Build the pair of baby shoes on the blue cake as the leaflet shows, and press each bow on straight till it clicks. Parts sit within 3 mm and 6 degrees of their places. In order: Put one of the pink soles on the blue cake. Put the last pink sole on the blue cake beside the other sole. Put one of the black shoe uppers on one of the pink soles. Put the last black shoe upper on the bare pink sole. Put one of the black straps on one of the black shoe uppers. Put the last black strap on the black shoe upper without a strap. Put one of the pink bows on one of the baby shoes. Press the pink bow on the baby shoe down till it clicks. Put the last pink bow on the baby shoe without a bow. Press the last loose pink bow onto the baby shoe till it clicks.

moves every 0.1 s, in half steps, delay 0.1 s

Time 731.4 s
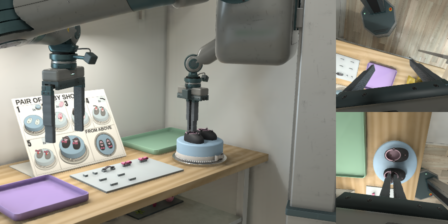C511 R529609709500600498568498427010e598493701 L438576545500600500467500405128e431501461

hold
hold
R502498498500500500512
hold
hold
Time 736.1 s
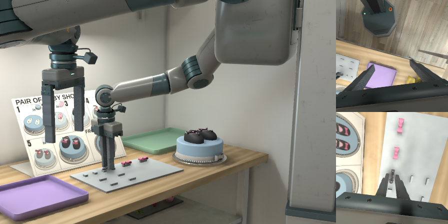C511 R450635664503600505570501429023e531546668 L438576545500600500467500405128e431501461

R502498498500502500484
hold
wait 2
R502494500
R502478500
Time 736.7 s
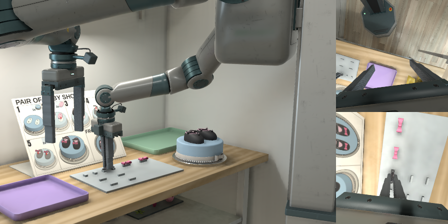C511 R450635664503600504570501428010e531546668 L438576545500600500467500405128e431501461

R502460500e498482516
R502450500
R504454499
R504468498
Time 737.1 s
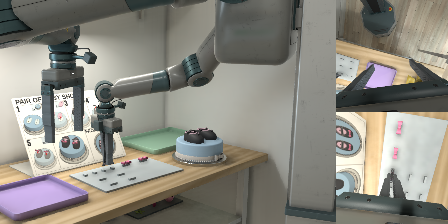C511 R450630664503600505570501428010e531544671 L438576545500600500467500405128e431501461

hold
hold
hold
hold
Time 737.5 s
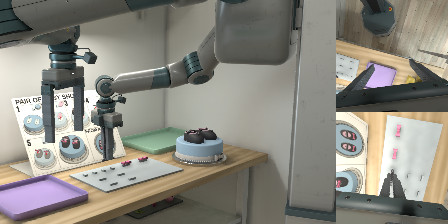C511 R451626664503600504570501428010e532542672 L438576545500600500467500405128e431501461

R515486506500498500500
R531474518
R561462537500496500500
R586458554
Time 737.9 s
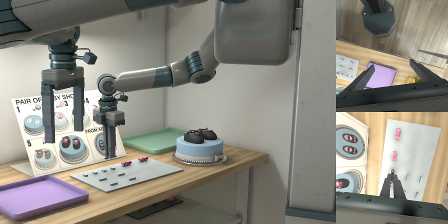C511 R453624666503600505570501429010e533542674 L438576545500600500467500405128e431501461

R605456565500496500500
R614458572498496500500
R616460574498494498500
R617462576498494498500
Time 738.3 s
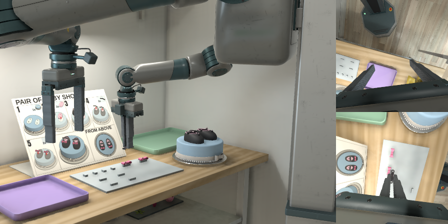C511 R470617677502600505572501430010e549536684 L438576545500600500467500405128e431501461

R616464574498494498500
R618464572
R620466571498494500500
R620466571
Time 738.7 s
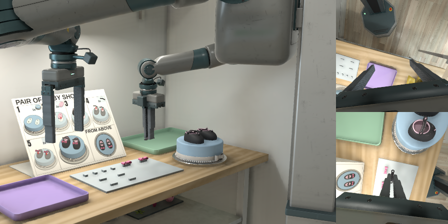C511 R489612689503600504574501433010e568525693 L438576545500600500467500405128e431501461

R620468573500494500500
R620470571500494498500
R620472573500494498500
R620474573498494500500
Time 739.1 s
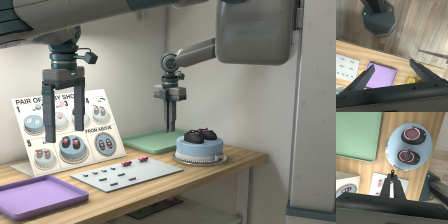C511 R509607702503600504576500435010e585510699 L438576545500600500467500405128e431501461

R621478575498496500500
R621482575498496500500
R612490570500496500500
R601496562500496500500
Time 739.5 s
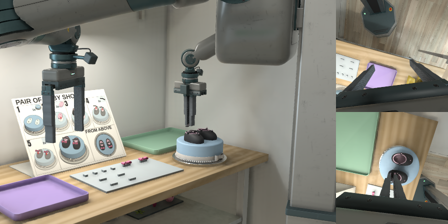C511 R529604715502600503578500438010e597492702 L438576545500600500467500405128e431501461

R574508545500496500500
R550514528
R526514513
R513506504
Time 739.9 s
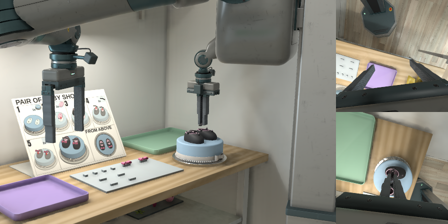C511 R541606722502600502579500439010e600482702 L438576545500600500467500405128e431501461

hold
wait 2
R501500496
R501504496500500498500
R501508496
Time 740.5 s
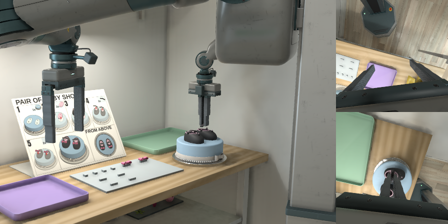C511 R542606723502600503579500439010e601482702 L438576545500600500467500405128e431501461

R500508498
R502508498
R501508496
R501506496
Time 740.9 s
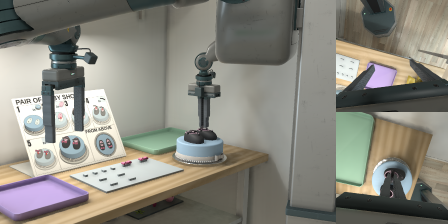C511 R542608723503600502579499439010e600484702 L438576545500600500467500405128e431501461

R501506496
hold
hold
hold
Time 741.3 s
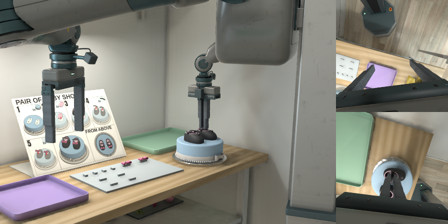C511 R542609723503600502579499439010e600485702 L438576545500600500467500405128e431501461

R502498498500500502512
hold
hold
hold
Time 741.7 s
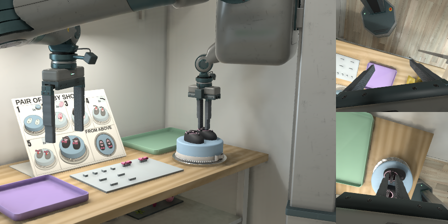C511 R542610723503600502579499439022e600485702 L438576545500600500467500405128e431501461

hold
hold
R498482496
R491468493
R465458482500502500500
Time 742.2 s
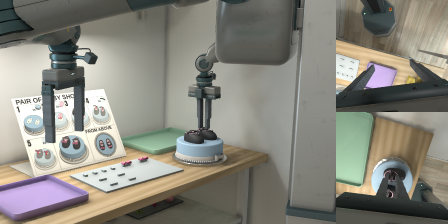C511 R542609723502600502579499439022e600484702 L438576545500600500467500405128e431501461

R439464465500504500505
R409478453500506500500
R390494446500508502500
R384508442500508502500
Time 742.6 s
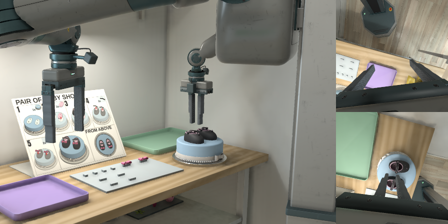C511 R531603717503600502578499437027e599486702 L438576545500600500467500405128e431501461

R382520443500508502500
R381528441500508502500
R382534443500508502500e413610481
R384542442500508502503
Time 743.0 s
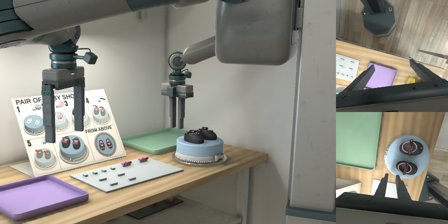C511 R511607708502600502575500434027e590504700 L438576545500600499467500405128e431501461

R388548444502508502500
R392558445502508502500
R399564450502508502496
R416570456500506502500
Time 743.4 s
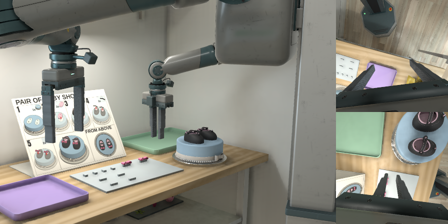C511 R492616699501600502572500430030e575521696 L438576545500600499467500405128e431501461

R435570466
R459560477500502502500
R480546486502502502500
R493526493
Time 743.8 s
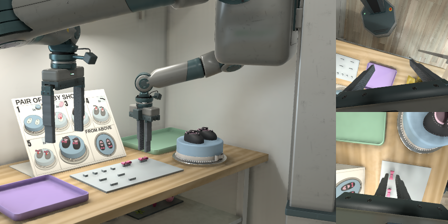C511 R481628694501600501570500429026e562532689 L438576545500600500467500405128e431501461

hold
hold
hold
R502508498
R502518498
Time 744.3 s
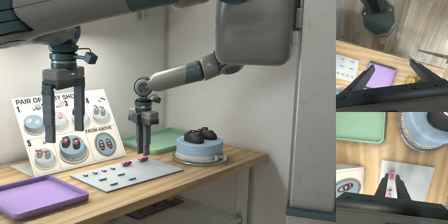C511 R481630694501600502570501428026e561534688 L438576545500600500467500405128e431501461

R502524498
R502520498
R502514500
R502508498
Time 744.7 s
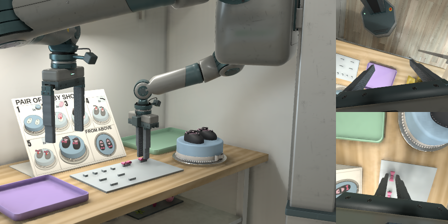C511 R481634694501600502570501428026e560536686 L438576545500600500467500405128e431501461

R502504498
hold
hold
R502498498500500500482
